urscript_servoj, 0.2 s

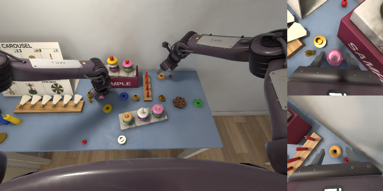R joints 94 22 -125 59 -35 19 -83, 698 -145 70, 31 28 -91, 67 -74 0, 68. L joints 92 30 -123 87 -62 -22 11, 561 237 15, 31 28 -91, 68 -74 0, 70. Torso joints 755. Base. Head -2 56. Camera 129 -3 633, 55 -2 -83, -4 -100 0
servoj([1.6450, 0.3891, -2.1889, 1.0335, -0.6156, 0.3238, -1.4429]) # right
rq_move(97) # right
servoj([1.6026, 0.5221, -2.1525, 1.5258, -1.0836, -0.3816, 0.1991]) # left
rq_move(93) # left
set_torso([0.755])
set_base([0.000, 0.000, 0.0000])
set_head([-0.0364, 0.9785])

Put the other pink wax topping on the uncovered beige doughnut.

servoj([1.6027, 0.5219, -2.1521, 1.5247, -1.0841, -0.3801, 0.1981]) # left
rq_move(100) # left
set_base([0.000, 0.000, 0.0002])
